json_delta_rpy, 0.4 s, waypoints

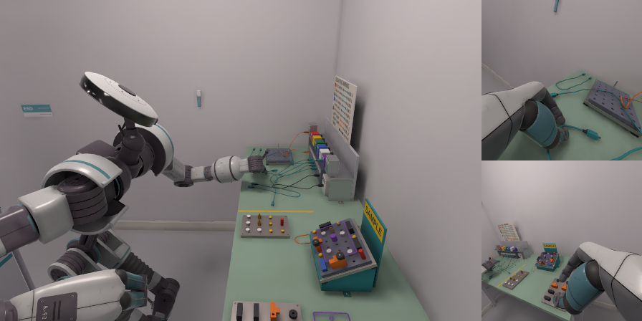R 397 -534 407, -6 70 -71, 97 21 13, 13, tips 22 34 153, 23 81 155, 8 54 93. L 536 732 23, 48 54 -69, 78 -63 5, 1, tips 22 -43 153, 24 -74 155, 9 -55 88. Base. Camera 653 -847 786, -15 91 -40, 99 14 -4

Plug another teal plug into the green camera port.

{"right": {"position": {"x": -0.2, "y": 0.2, "z": -0.1}, "thumb": {"thumb_x": 0.1, "thumb_y": -0.1, "thumb_z": 0.0}, "index": {"index_x": -0.1, "index_y": 0.1, "index_z": 0.0}, "middle": {"middle_x": 0.0, "middle_y": 0.1, "middle_z": 0.0}}, "left": {"position": {"x": -0.5, "y": 0.4, "z": 53.5}, "rotation": {"roll": 0.1, "pitch": -0.1, "yaw": 0.1}, "grip": 0.11, "thumb": {"thumb_x": -0.2, "thumb_y": 8.4, "thumb_z": 0.2}, "index": {"index_x": -1.2, "index_y": -7.5, "index_z": 0.3}, "middle": {"middle_x": 0.0, "middle_y": 0.4, "middle_z": 5.1}}}
